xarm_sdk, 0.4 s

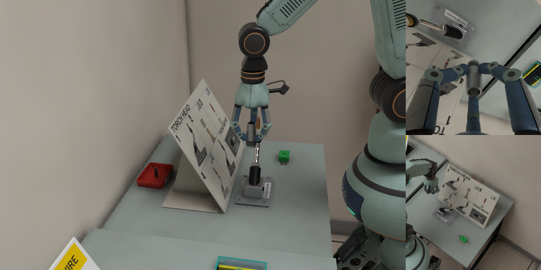R 345 -13 243, 1 1 -100, 24 97 1, 21, tips 0 -17 146, 16 9 146, -17 10 146. Base. Camera 466 945 722, 1 -90 -44, -100 1 -4
arm.set_servo_cartesian([344.9, -12.6, 243.4, 179.3, 0.2, 166.0])
arm.set_gripper_position(123)
arm.move_thumb(0.0, -17.0, 146.2)
arm.move_index(16.4, 8.7, 146.3)
arm.move_middle(-16.8, 9.6, 146.1)
base.move(0.0, 0.0, 0.0)

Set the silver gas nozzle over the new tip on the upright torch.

arm.set_servo_cartesian([316.0, -122.4, 275.4, 180.0, -0.1, 208.2])
arm.set_gripper_position(34)
arm.move_thumb(0.0, -9.8, 143.1)
arm.move_index(4.1, 2.8, 140.8)
arm.move_middle(-5.5, 3.2, 140.4)
